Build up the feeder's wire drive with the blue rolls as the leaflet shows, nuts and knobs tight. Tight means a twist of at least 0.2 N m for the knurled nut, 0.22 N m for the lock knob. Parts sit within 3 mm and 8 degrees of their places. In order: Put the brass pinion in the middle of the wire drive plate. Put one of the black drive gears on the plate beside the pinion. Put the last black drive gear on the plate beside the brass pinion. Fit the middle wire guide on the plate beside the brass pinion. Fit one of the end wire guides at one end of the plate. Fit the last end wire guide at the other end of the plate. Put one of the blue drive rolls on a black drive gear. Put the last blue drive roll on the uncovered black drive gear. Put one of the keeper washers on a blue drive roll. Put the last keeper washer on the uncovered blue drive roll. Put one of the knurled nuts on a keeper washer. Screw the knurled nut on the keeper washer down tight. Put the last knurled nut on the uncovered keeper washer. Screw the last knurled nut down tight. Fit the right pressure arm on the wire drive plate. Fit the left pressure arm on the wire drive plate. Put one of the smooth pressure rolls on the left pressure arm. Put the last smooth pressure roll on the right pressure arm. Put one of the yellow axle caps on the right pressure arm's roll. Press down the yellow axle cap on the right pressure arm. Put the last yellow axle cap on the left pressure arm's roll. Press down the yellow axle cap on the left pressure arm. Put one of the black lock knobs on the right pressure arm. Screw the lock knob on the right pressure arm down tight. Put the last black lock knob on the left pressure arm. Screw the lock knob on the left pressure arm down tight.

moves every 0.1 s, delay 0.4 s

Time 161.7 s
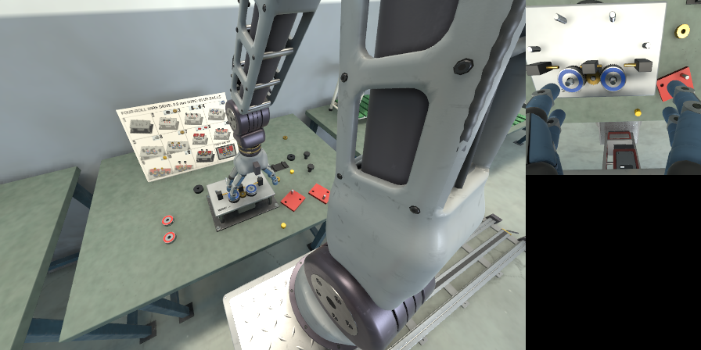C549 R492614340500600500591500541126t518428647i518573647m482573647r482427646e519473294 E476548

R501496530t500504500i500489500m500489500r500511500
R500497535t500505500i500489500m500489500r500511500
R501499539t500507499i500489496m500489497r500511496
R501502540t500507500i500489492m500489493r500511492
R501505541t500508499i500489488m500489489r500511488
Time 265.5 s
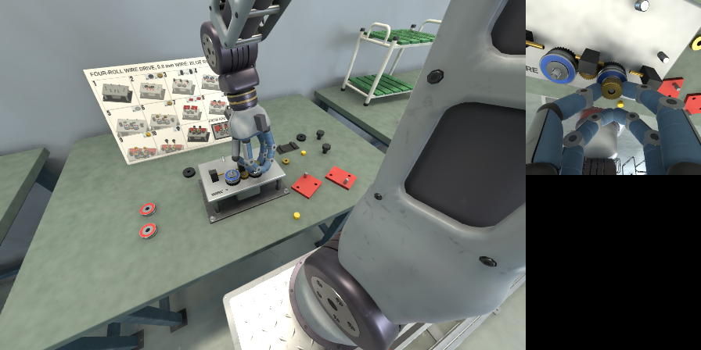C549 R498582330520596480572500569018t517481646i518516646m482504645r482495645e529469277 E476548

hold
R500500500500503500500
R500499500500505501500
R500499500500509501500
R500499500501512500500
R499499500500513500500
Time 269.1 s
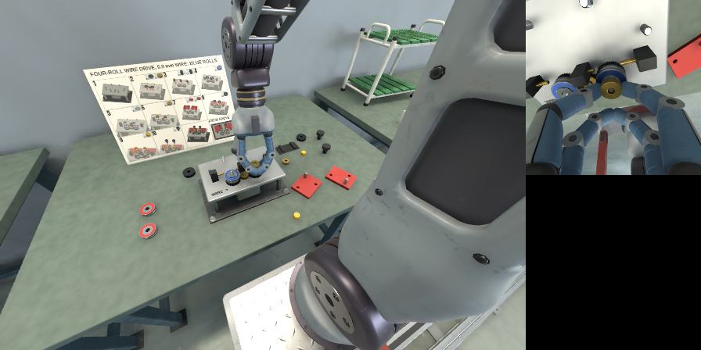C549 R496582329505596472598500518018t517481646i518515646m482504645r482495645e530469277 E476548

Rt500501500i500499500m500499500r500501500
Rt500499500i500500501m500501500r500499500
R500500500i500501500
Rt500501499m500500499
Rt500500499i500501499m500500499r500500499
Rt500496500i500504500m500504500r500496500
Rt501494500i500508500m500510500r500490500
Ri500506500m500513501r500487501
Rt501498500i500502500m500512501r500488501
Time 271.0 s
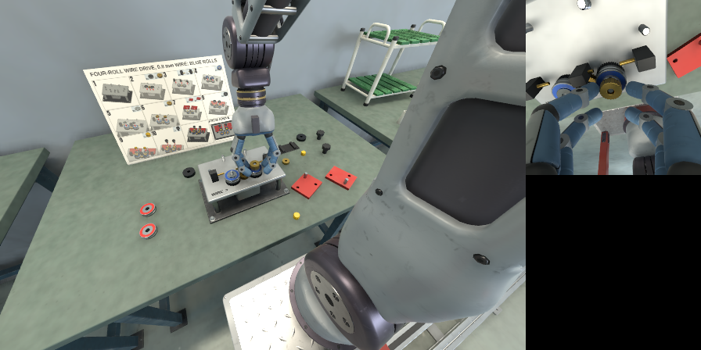C549 R496582329504596472599500516030t518476646i518523646m482523647r482477647e530469277 E476548

hold
R500498500
R500497500
R500493500
R500491500
R500490500
R500492500
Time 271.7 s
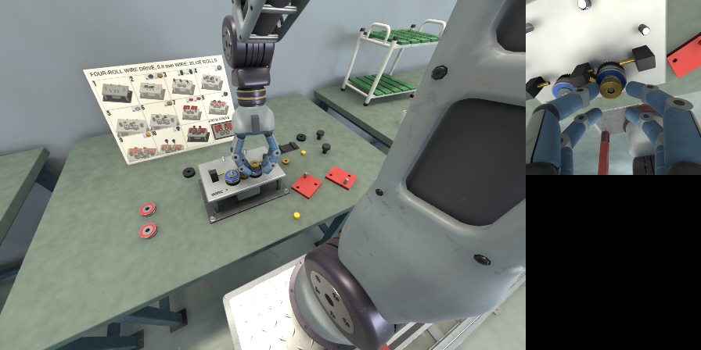C549 R496582329504596472599500516030t518477647i518523646m482523647r482477647e530469277 E476548

hold
hold
hold
R504495505500499500500t500498500i500502500m500502500r500498500
R510489511501496500500t500497500i500503500m500503500r500497500
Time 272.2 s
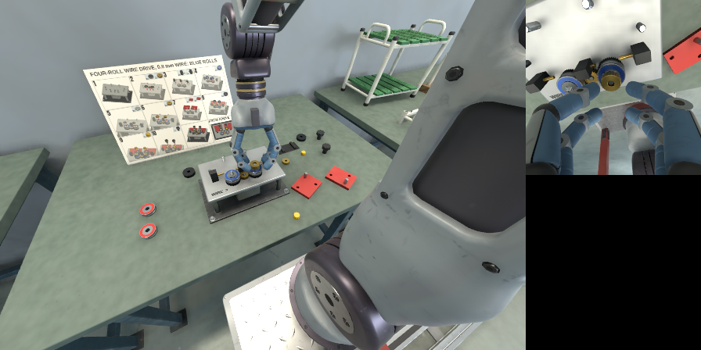C549 R496578329504596472599500516030t518477646i518523646m482523647r482477647e531469275 E476548

R519484522502487500500m500503500r500497500
R528485533502477500500
R536496544502468500500
R541509549502462500500
R541527549501459499500
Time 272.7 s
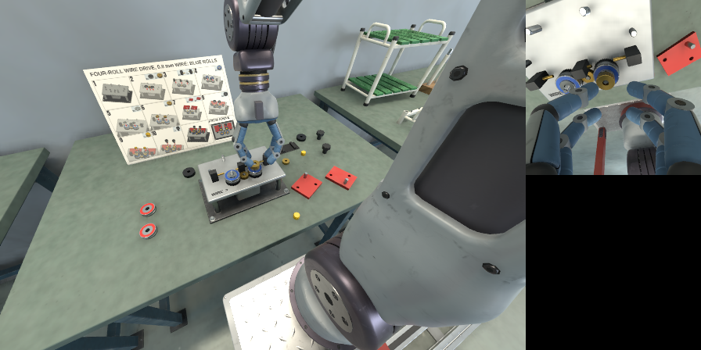C549 R498575331505596473598500518033t518475647i518524646m482524647r482476647e532469275 E476548

R537539544500459498500
R528548533499465497500
R519548522499473497500
R509540512500484498500
R503528505
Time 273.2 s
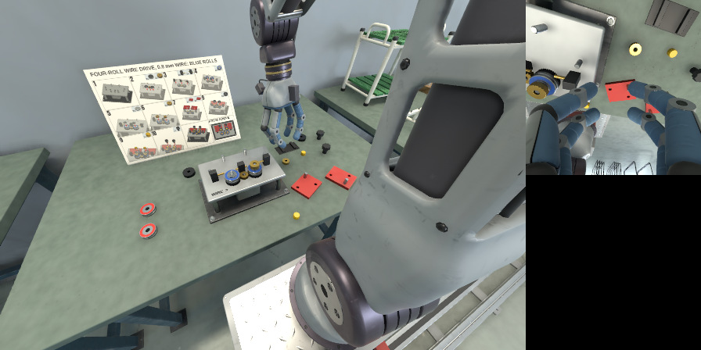C549 R515576352516597481575500566036t518474647i518526646m482526647r482474647e530470285 E476548

R500514500501498500500
R500505500
hold
hold
hold
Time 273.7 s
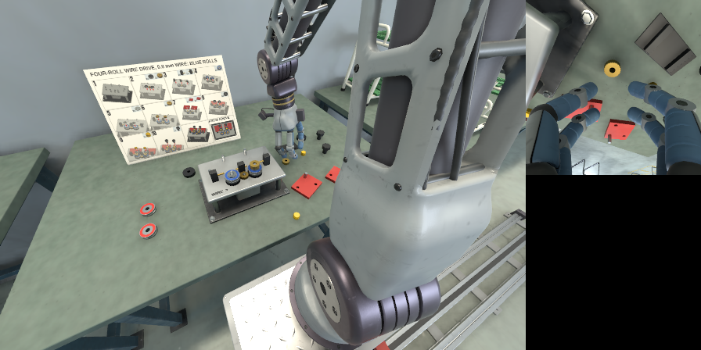C549 R524596362525596487544500590036t518474647i518526646m482526647r482474647e527474301 E476548

R500503500
R500505501
R500510501
R500513501
R500516500
R500515500
R500514500
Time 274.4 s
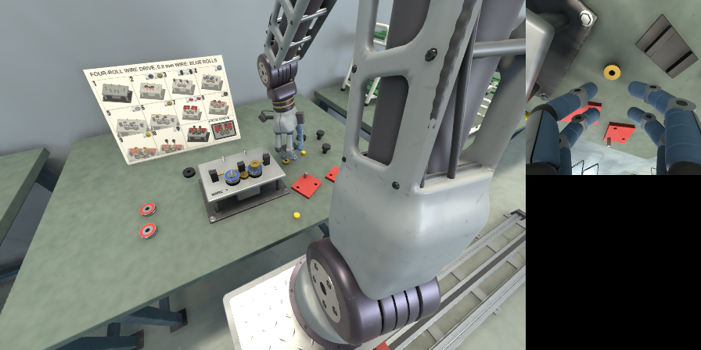C549 R524598363525596488543500590036t518474647i518526646m482526647r482474647e527475302 E476548

R500512500
R500509500
R500506500
R500504500
hold
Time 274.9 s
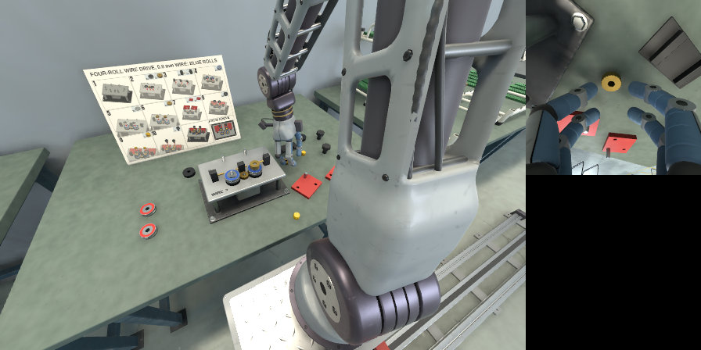C549 R524605363525596488543500590036t518474647i518526646m482526647r482474647e525477307 E476548

hold
R500501500t500501500i500499500m500498499r500502499
Rt500505500i500495500m500494499r500506499
R499500500t500508500i500492500m500495500r500505500
Rt500505500i500496500m500496500r500504500
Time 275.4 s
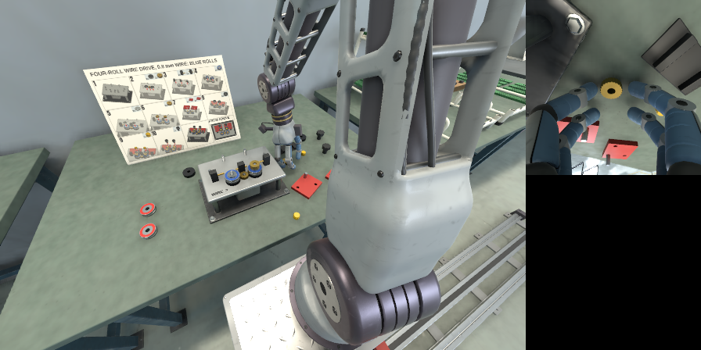C549 R524608363525596488543500590035t518474646i518526646m482526647r482474647e525478309 E476548

Rt500505500i500496500m500496500r500504500
Rt501500500i500496500m500495500r500504500
Ri500499500m500499500r500501500
Rt500513495i500482493m500484493r500516493
Rt499525488i500467482m500469483r500531483
Rt499527486i500464479m500468481r500532481
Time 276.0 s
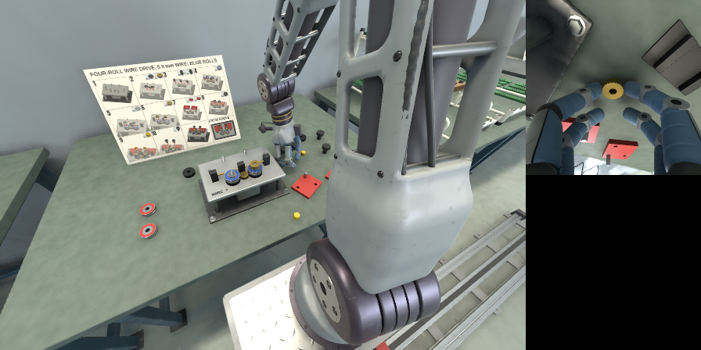C549 R524608363525596488543500590023t518480647i518520647m482519646r482481646e525478309 E476548

Rt500519492i500473487m500487494r500513494
Rt500512495i500482493m500496499r500504499
Rt500509497i500486495m500499501r500501501
Rm500499500r500501500
Ri500487496m500499500r500501500
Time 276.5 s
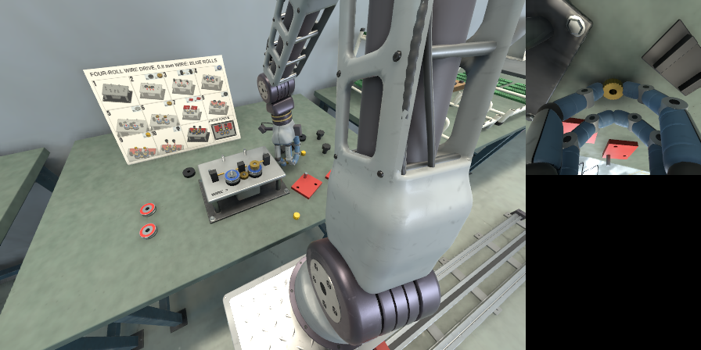C549 R524608363525596488543500590018t518483646i518517645m482505640r482495640e525478309 E476548

Ri500488496
Rt501509497m500500499r500501500
R500499500i500488496r500499500
R500496500t500508497i500489496m500501500
R500489500500499500500
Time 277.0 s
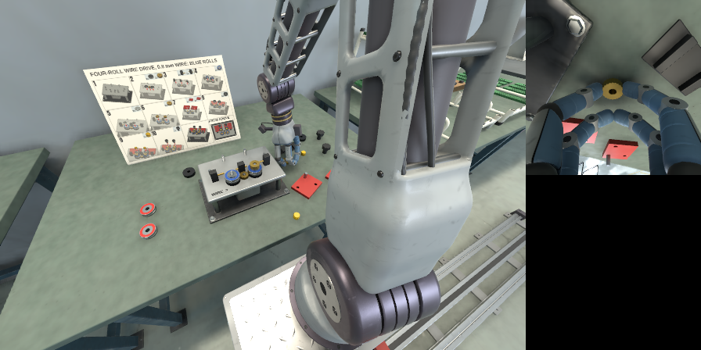C549 R524608363525596488543500590020t518482646i518518646m482507642r482493642e525478309 E476548

R500482499499496501500
R497470497497484504500
R494461495494471508500
R491457493493457511500t500510496i500487495m500498499r500502499
R489461491492449513500t500513495i500483493m500494497r500506497
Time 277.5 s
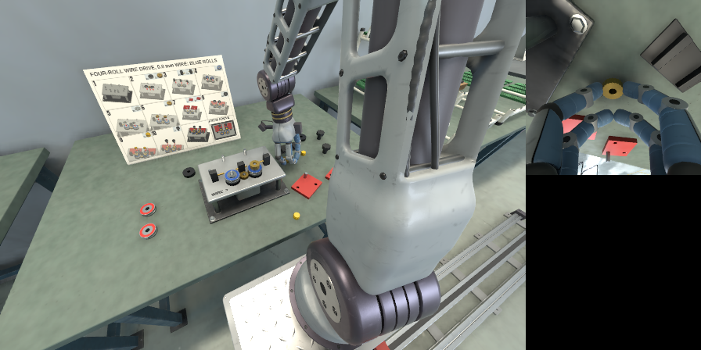C549 R524605363525596488542500591020t518482646i518518646m482508642r482492642e525477307 E476548

R485464487493443514500t500515494i500479491m500491496r500509496
R482466485494441514500t500517493i500477489m500489495r500511495
R478469482496440513500t500518492i500474488m500487494r500513494
R475473480498439513500t500519491m500487493r500513493
R473477478501439512500t500519492
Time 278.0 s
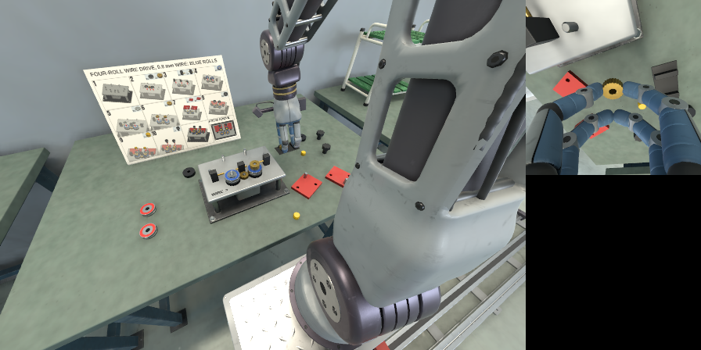C549 R520587359515598491479512597020t518482646i518518646m482506641r482493642e529472292 E476548

R472480477503439512500t500518492m500488494r500512494
R470484476504440511500
R469488475506440511500
R468492474508440510500
R467495474510439510500
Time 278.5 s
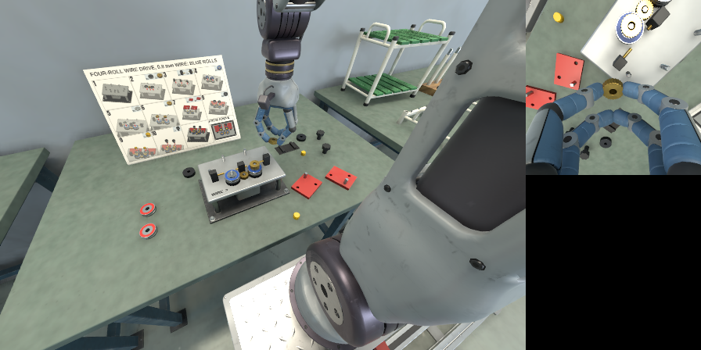C549 R508573350499600496404500530019t518482646i518517646m482505641r482494641e534468274 E476548

R466499474512440509500
R467502474514442509500
R468509474514450507500
R470516476512461506500
R478520483507476504500
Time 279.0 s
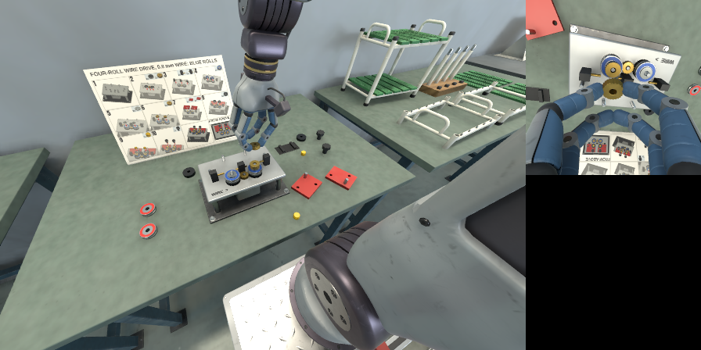C549 R491569337483599500428488432019t518482646i518517646m482505641r482494641e539468260 E476548

R489519492
R496512498
R499505499500500500500t501513495i499481493m500494498r500506498
Rt501507498i499490497m500502501r500498501
R501500500i499489497
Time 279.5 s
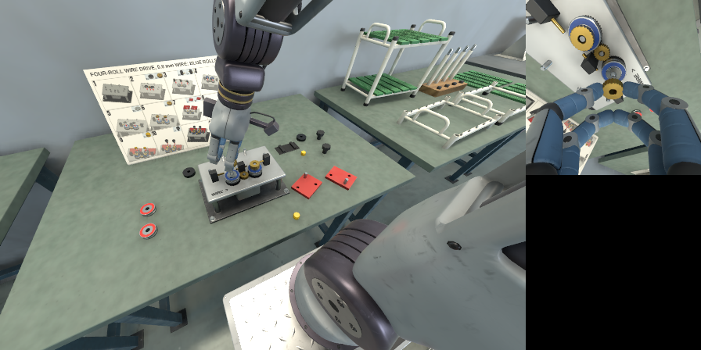C549 R478574327473596503487500401019t518482646i518517646m482505641r482494641e543469257 E476548

Ri499489496
Ri499490496m500501500r500499500
R500501501
R501502501
R501503501
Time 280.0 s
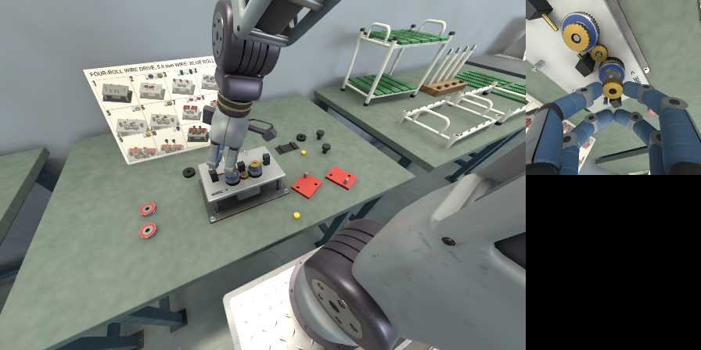C549 R477577326472596503488500401020t519481646i518518646m482507642r482492643e542469258 E476548

R501504500500497500500
R500505500500490500500
R500506499500484500500
R500506498500481500500
R500505498500484500500
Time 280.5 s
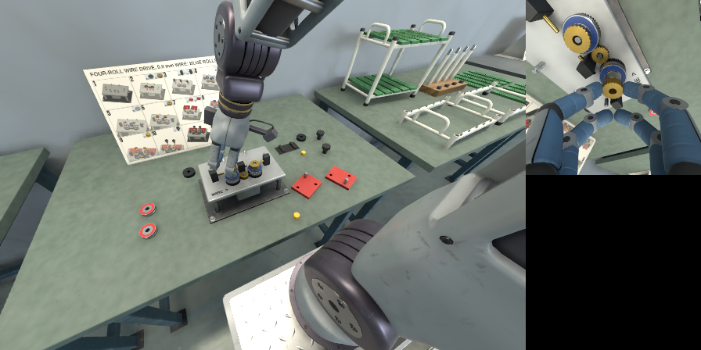C549 R477578327472596503489500401020t519481646i518518646m482508642r482492643e541469258 E476548

R500504499
R500503500500499500500t500510496i500487495m500498499r500502499
R501501500500504500500t500512495i500484494m500495498r500505498
R501501501500511500500t500514495i500481493m500492497r500508497
R501501502500522500500t500516494i500478491m500490496r500510496
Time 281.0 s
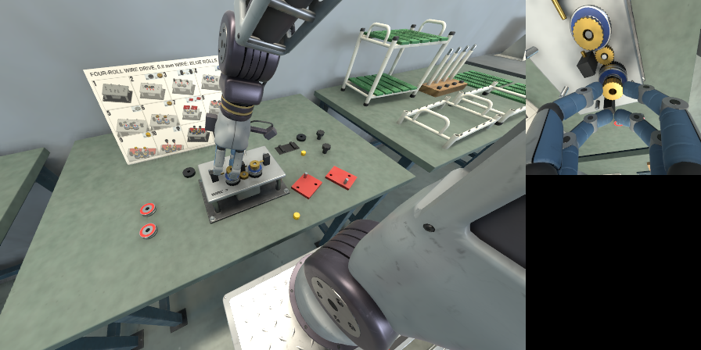C549 R477580326472596496514500401020t519481646i518518646m482508642r482492643e539468262 E476548

R501501503500533500500t500517492i500475489m500488494r500512494
R501500503500540500500t500518492i500474488m500487493r500513493
R502500504500542500500t500517493i500475489m500489494r500511494
R502500503500542500500t500516493i500476489
R503500503500542501500
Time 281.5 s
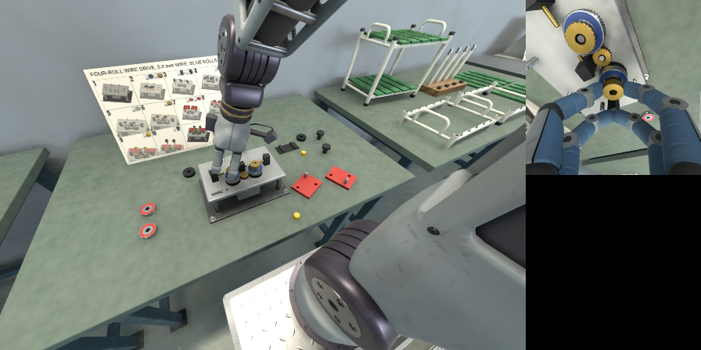C549 R477581327472596502494500400019t518483646i518518646m482506642r482494642e539468261 E476548

R503500503500542501500i500477490m500491495r500510495
R503500502500541501500
R504500501499541500500
R504500501500542500500
R504500501500544500500
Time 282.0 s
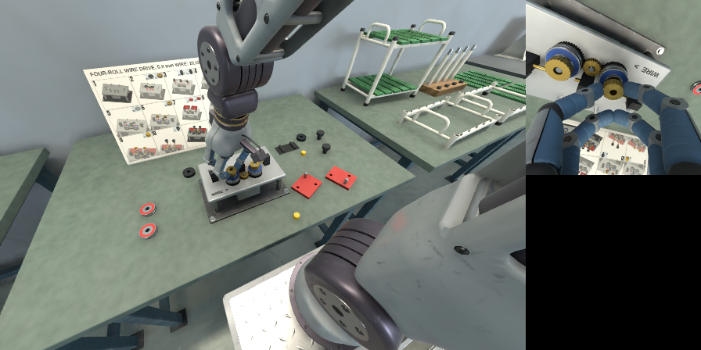C549 R478581329480596520431500428019t518483646i518518646m482505642r482494642e543469258 E476548

R504500500500547500500
R505500499499551501500
R505500498499555501500
R505500497500558500500
R505500496500560500500
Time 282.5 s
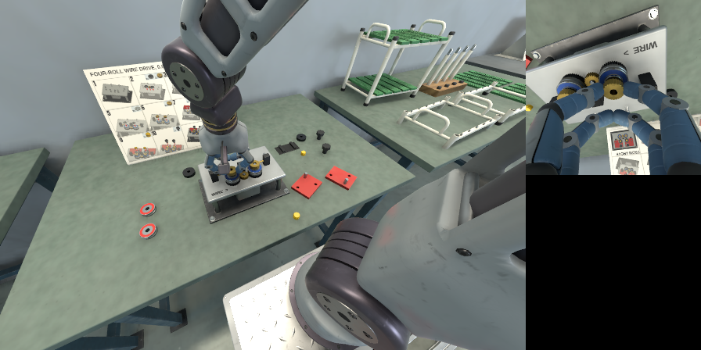C549 R480581330498596528400500493019t518483646i518518646m482506641r482494642e542468261 E476548

R504500496500561500500
R503501495499560500500
R502501494499560500500
R501500494500560501500i500475489m500490495
R500500494500560500500
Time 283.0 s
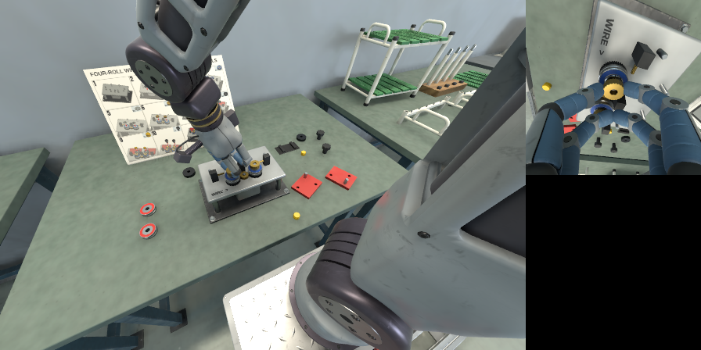C549 R484581328522596518438500578019t518483646i518519646m482506641r482494642e533468268 E476548

R498501495500560500500
R497501495500560500500
R497500496500560501500
R496500497500559501500
R496500498499560501500
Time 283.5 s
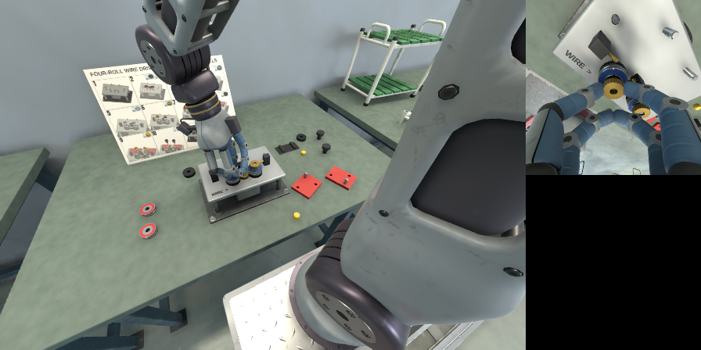C549 R484581325526596490536500593019t518483646i518518646m482506641r482494642e526469276 E476548

R495501499499560500500t500517493m500489494r500511494
R495500500500560500500
R495500501500560500500
R496500502500560501500
R496501503500556500500
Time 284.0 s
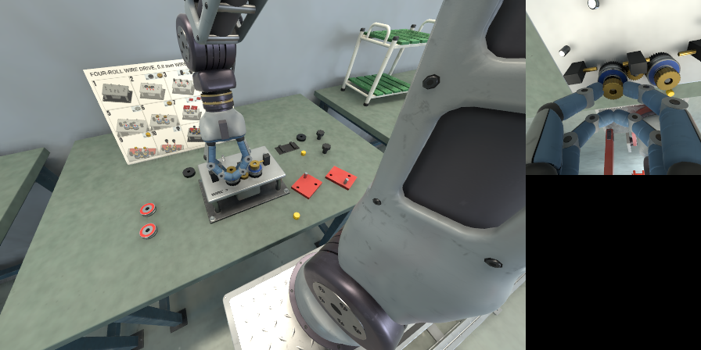C549 R481581323507596473596500527019t518483646i518518646m482506641r482494642e527469278 E476548

R498500503500546500500
R499500503500533500500
R500500501501517500500
R500500500501506500500
Ri499477490m500490495r500510495
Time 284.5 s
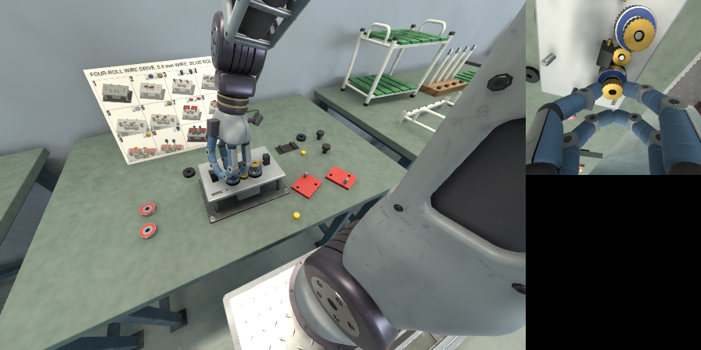C549 R478581324480596481567499426019t518482646i518517645m482505641r482494641e533468271 E476548

hold
Rt501515494i499481492m500491496r500509496
Rt500506497i500492497m500496498r500504498
Rt499500500i500500501m500500499r500500499
Rt500499500i500501500m500501500r500499500
R500500500500499500500
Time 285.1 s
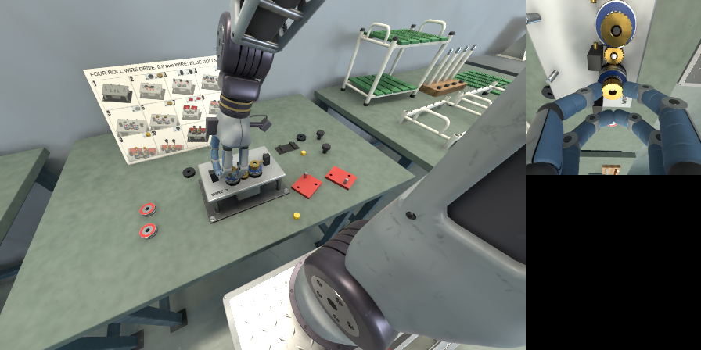C549 R477581324475596486549500413019t518482646i518517645m482505641r482494641e536468267 E476548

Rt500500499i500501499m500501500r500499500
R500501500500499500500t500499500i500502500m500502500r500498500
R500499500500495500500t500497500i500503500m500503500r500497500
R501498500500490500500m500502500r500498500
R502496499500478500500i500501500m500504501r500496501
R503495497500465499500t500501500m500509503r500492503
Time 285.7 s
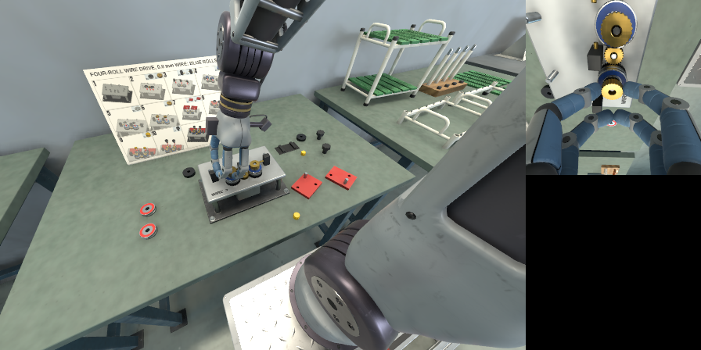C549 R477581324475596486550500413023t518479646i518519646m482507642r482492642e535468267 E476548

R504495497500451499500t500501500i500501501m500510504r500490504
R505497497500442500500m500509503r500491503
R506499498500438500500r500494502
R506500499500437500500m500503501
R506500501500437499500m500502501
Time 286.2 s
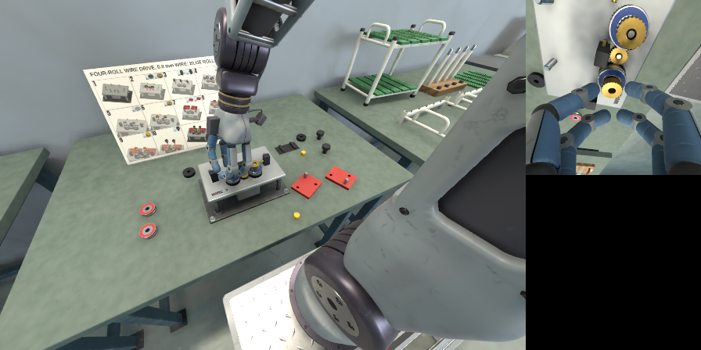C549 R478580324479596481567500426029t518477646i518522646m482511642r482489642e534468270 E476548

R506500502500436499500r500499500
R504500504501436500500
R504500504500437500500
R503500505500437500500
R502500506500437499500
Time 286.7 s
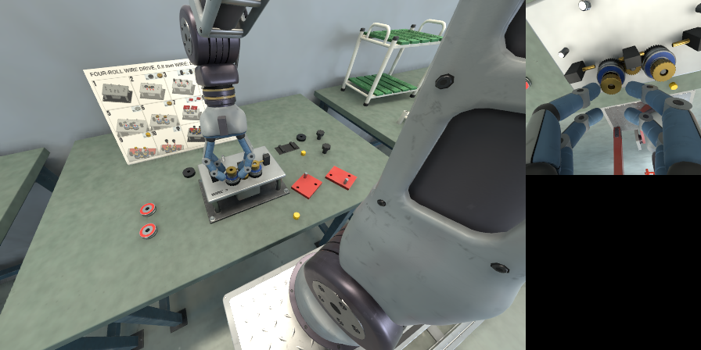C549 R482579323505596472598500517029t518477646i518523647m482522646r482478646e527469277 E476548

R500500506501436500500
R498499506501436500500
R498499505500437500500
R496500505500437499500
R495500504500437500500
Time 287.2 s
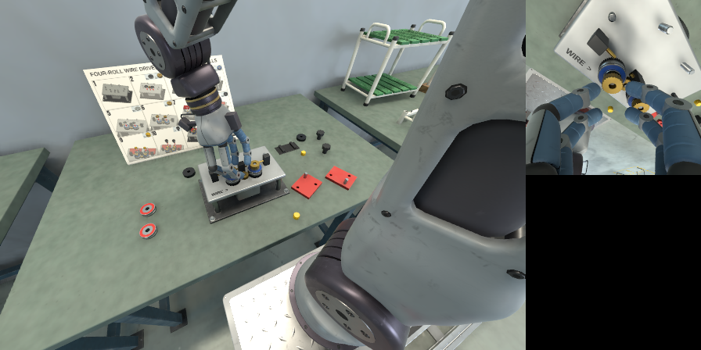C549 R484579325527596492529500596029t518477646i518523647m482522647r482477646e527469275 E476548

R494499503501437500500
R495499502501441500500
R495500501501446500500
R496500500500451500500
R496500499500454500500
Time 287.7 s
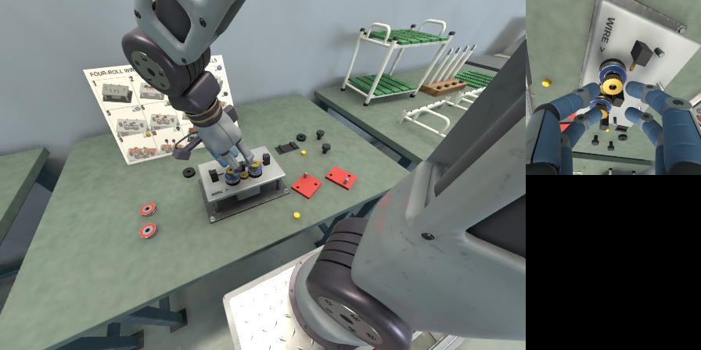C549 R483579329520596520428500569029t518477646i518523647m482522647r482477646e535468267 E476548

R496499499500456499500
R496500498501458499500
R497500497501458500500
R498500497500459500500
R498500497500458500500
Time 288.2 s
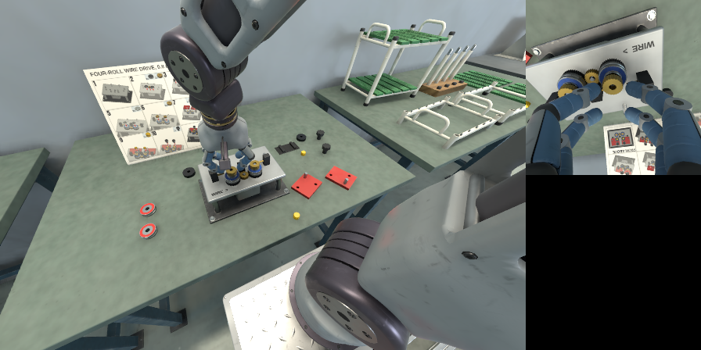C549 R479579330492596527403499474029t518477646i518523647m482522647r482477646e544469259 E476548

R498502496500457499500
R499503496501456499500
R499504496501457500500
R500504496500461500500
R500505497500469500500
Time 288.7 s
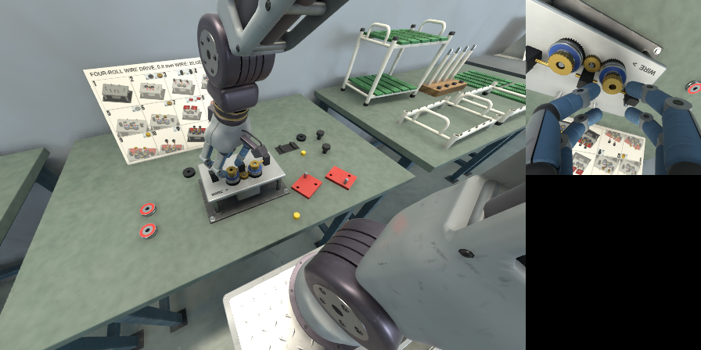C549 R478578328478596517439500421029t518477646i518523647m482522647r482477646e544469257 E476548

R500504498500482500500
R500502499500493500500
hold
hold
Ri500499500m500499500
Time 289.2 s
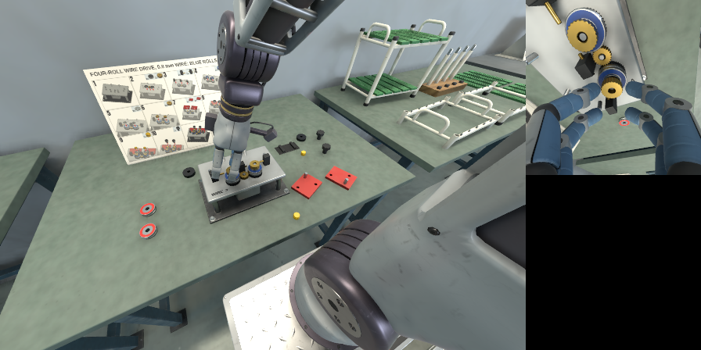C549 R477580326472596497509500400029t518477646i518523647m482522647r482477646e539468262 E476548

Rt501503500i500496500m500496500r500503500
R500500501t501504500i500495500m500495500r500504500
R500500501500501500500t500504500i500495500m500495500r500504500
Rt499500500i500499500m500499500r500501500
R500500500500503500500t500510496i500484494m500485494r500514495
R500500501500509500500t500520491i500470485m500472486r500527487
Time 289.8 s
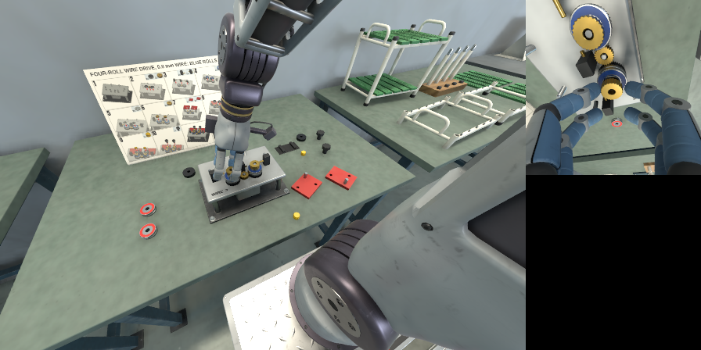C549 R477581325472596496515500401027t518478646i518522647m482521647r482478646e538468263 E476548

R500500502500518500500t500525488i500465480m500468482r500531483
R500500503500529500500t500522490i500468483m500482490r500519490
R500499504500539500500t501520492i500470486m500485493r500516493
R501499504500543500500t501516494i500477490m500491496r500510496
R502499504500542500500t500510497i500484495m500498500r500503500
